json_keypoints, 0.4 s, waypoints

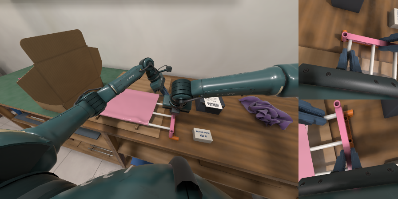R 468 -11 52, 42 0 -91, 0 -100 0, 15. L 570 38 60, -1 -58 -81, -100 2 0, 9. Base. Head 15 42. Camera 110 22 431, 72 19 -67, 26 -97 0
{"right": {"points": [417.2, -11.2, 160.9, 467.9, 6.1, 52.1, 467.8, -28.8, 52.1]}, "left": {"points": [570.1, 108.1, 157.2, 555.2, 38.1, 59.8, 583.8, 37.7, 59.9]}, "base": [0.0, 0.0, 0.000], "head": [0.262, 0.732]}

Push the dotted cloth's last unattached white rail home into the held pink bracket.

{"right": {"points": [417.9, -12.0, 161.3, 468.0, -1.6, 52.3, 468.0, -21.6, 52.2]}, "left": {"points": [570.3, 101.9, 157.1, 559.4, 32.0, 59.6, 579.8, 31.7, 59.7]}, "head": [0.262, 0.731]}
